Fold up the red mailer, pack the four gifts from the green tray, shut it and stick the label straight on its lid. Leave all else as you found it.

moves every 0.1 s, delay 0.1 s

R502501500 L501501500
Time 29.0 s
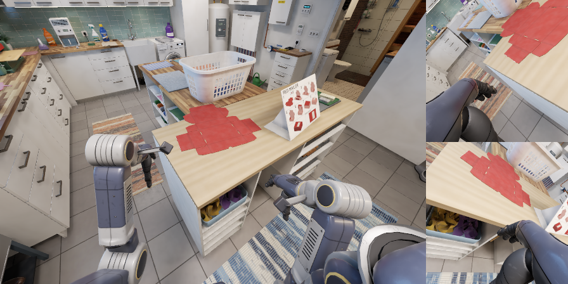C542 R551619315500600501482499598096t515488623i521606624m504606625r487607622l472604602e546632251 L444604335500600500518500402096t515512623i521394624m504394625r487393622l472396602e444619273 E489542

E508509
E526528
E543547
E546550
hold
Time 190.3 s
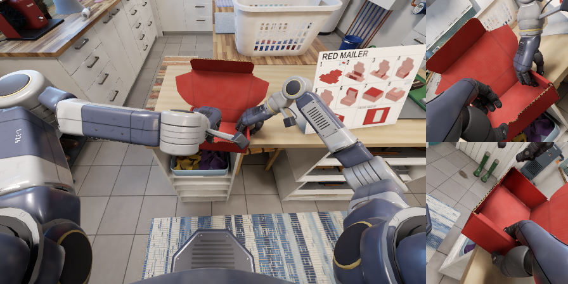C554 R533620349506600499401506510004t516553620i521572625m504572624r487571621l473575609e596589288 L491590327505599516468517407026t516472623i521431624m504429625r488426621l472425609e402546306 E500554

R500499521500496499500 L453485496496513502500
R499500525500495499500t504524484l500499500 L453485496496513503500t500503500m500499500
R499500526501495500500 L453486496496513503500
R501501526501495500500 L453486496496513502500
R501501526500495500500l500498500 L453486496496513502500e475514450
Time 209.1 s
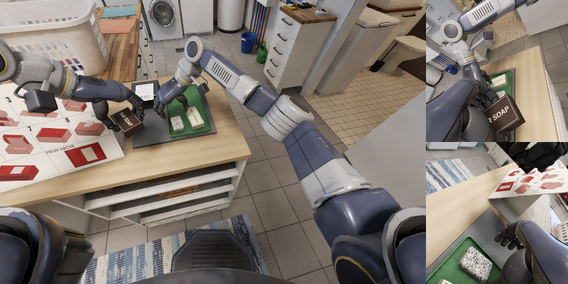C554 R460600361495599514407500463069t515505624i521589625m504589625r487589621l473591608e541566316 L439572323499600500425500434047t515484624i521422626m504422625r488422621l472410609e370555258 E500554

hold
hold
R503500498
R504500498 L503501499
L503501499
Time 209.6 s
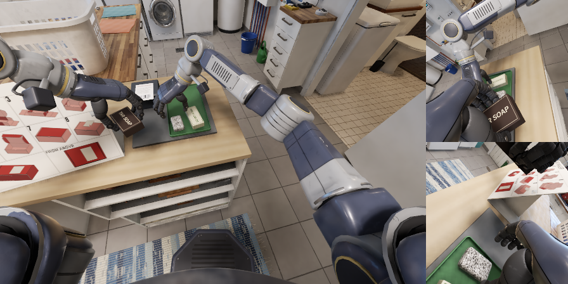C554 R460600361495599514407500463069t515505624i521589625m504589625r487589621l473591608e542566316 L440572323500600500425500434047t515484624i521422626m504422625r488422621l472410609e370555258 E500554

hold
hold
R501515499500502500500
R501529499500504500500e504513497
R501531499e504513496 L502500499
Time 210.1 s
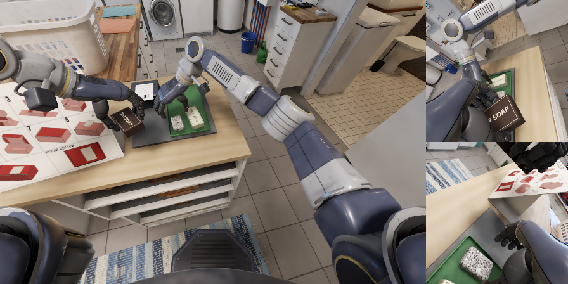C554 R460606361495599514406500466069t515505624i521589625m504589625r487589621l473591608e543569316 L440572323500600500425500434047t515484624i521422626m504422625r488422621l472410609e370555258 E500554

R501524499e501509497
R501518499
R501513499
R501507499
hold
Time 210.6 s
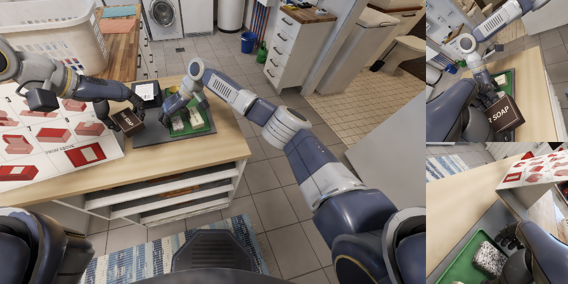C554 R460615361495599514406500466069t515505624i521589625m504589625r487589621l473591608e543573315 L440572323500600500425500434047t515484624i521422626m504422625r488422621l472410609e370555258 E500554

hold
Rt500506500i500495500m500495500r500494500l500495501 L501500499
hold
Rt500506500i500495500m500495500r500494500l500495500
Rt500505500i500495500m500501500r500495500l500496500
Rt500504500i501500500r500495500l500496500
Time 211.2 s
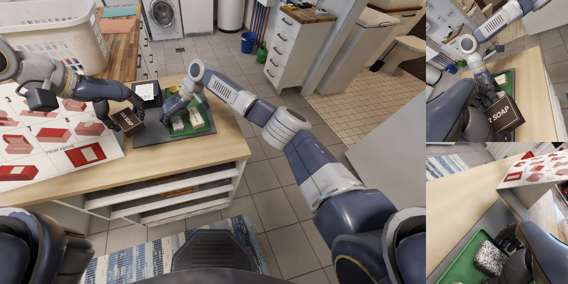C554 R460615361495599514406500466059t515511624i521585625m504584625r487582621l473585609e543573315 L440572323500600500425500434047t515484624i521422626m504422625r488422621l472410609e370555258 E500554

Rt500504500i501500500r500495500l500495500
Rt500504500i500501500r500495500
Rt500504500i499500500r500495500l500496500
Rt500504500i500499500r500495500l499496500
Rt500503500i500499500r500496500l499496500
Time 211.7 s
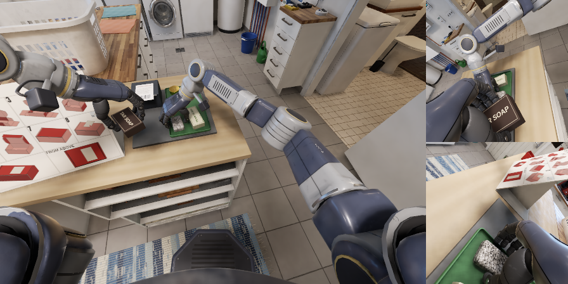C554 R460615361495599514406500466054t515517624i521586625m504586625r487574621l473578609e543573315 L440572323500600500425500434047t515484624i521422626m504422625r488422621l472410609e370555258 E500554

Rt500503500r500496500l500496500
Rt500502500i500498500m500499500r500507500l500506500
Rt500508499i500495500m500497500
Rt501515497i500491500m500495499
R501496499t501514497i500490500
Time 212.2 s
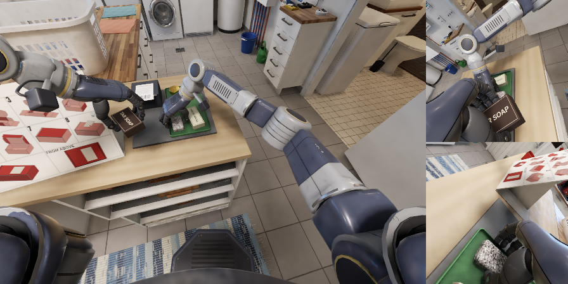C554 R460615361495599514406500466045t516524623i521585625m504584625r487580621l472582609e543573315 L440572323500600500425500434047t515484624i521422626m504422625r488422621l472410609e370555258 E500554

R502487499r500499500
R501473499t500511498i500489499m500494500r500498500l500497500
R501459498
R503452497500501500500r500498500l500497500
R507453496500503500500t501513497r500498500l500497500e506476504
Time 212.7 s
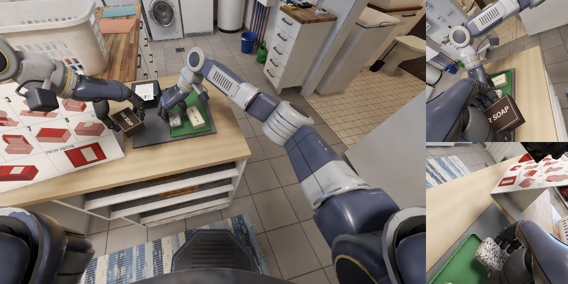C554 R460602361495599515406500466041t515526624i521582625m504581625r487579621l472580609e543566316 L440572323500600500425500434047t515484624i521422626m504422625r488422621l472410609e370555258 E500554

R519464492500506500500i499490499e522485503
R535479486498511501500t501514496m500495499r500498500e542500500
R546489481497514501500
R549492479497515500500
R548492479498515500500
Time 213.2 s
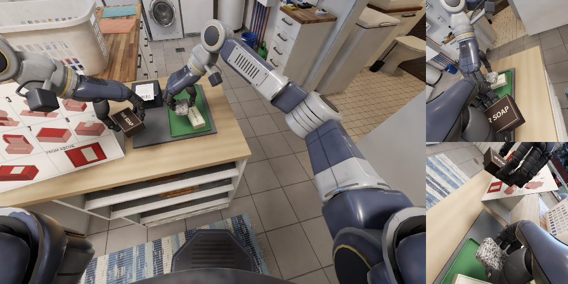C554 R478587354497599513401499487040t515526623i521582625m503581625r487577621l472577609e565566315 L440572323500600500425500434047t515484624i521422626m504422625r488422621l472410609e370555258 E500554

R547492480498516501500e546506485
R548492480497516501500e545503482
R548492480497515500500 Li499510498m501505499r501503500
R548491480497515500500
R548491480497515500500
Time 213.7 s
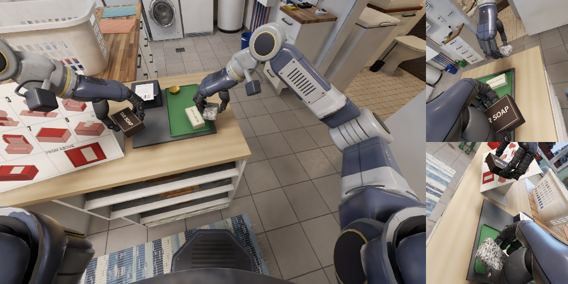C554 R501582344499599510401498513040t515526623i521582625m503581625r487577621l472577609e589570304 L440572323500600500425500434047t515484624i521422625m504422625r488422622l472410609e370555258 E500554

R548492480497515500500e535502473
R548492481497516500500e533501471
R548491481497516500500e531500469
R548491480497515501500e528501467
R548492480497515500500
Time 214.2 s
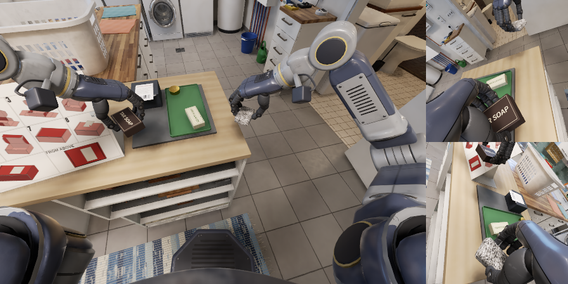C554 R530577332500600505410498544040t515526623i520582625m503581625r487577621l472577609e606572286 L440572323500600500425500434047t515484624i521422625m504422625r488422622l472410609e370555258 E500554

R547491480497515500500
R547491481497515500500
R547492481497515500500e518500464
R537494485498512500500e513498471
R518497492
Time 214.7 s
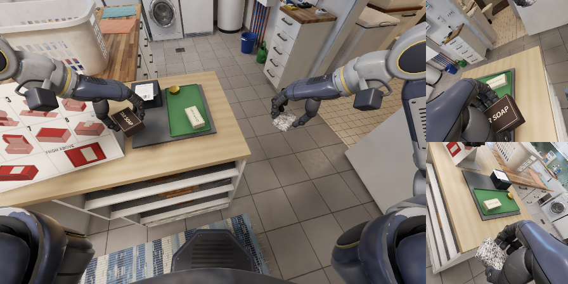C554 R552572323500600501425500566040t515526623i520582625m503581625r487577621l472577609e616573267 L440572323500600500425500434047t515484624i521422625m504422625r488422622l472410609e370555259 E500554

hold
hold
hold
hold
hold
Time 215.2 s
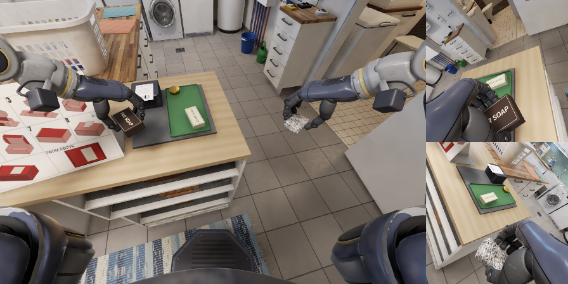C554 R555572322500600500426500567040t515526623i520582625m503581625r487577621l472577609e616573267 L440572323500600500425499434047t515484624i521422625m504422625r488422622l472410609e370555259 E500554

hold
R499501499
hold
hold
hold
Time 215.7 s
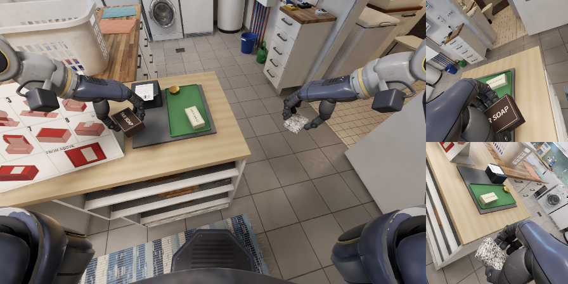C554 R554572322500600500426500567040t515526623i520582625m503581625r487577621l472577609e616573267 L440572323500600500425499434047t515484624i521422625m504422625r488422622l472410609e370555259 E500554

hold
B500502500
B499506501
B498512502
B497517502
B496521503
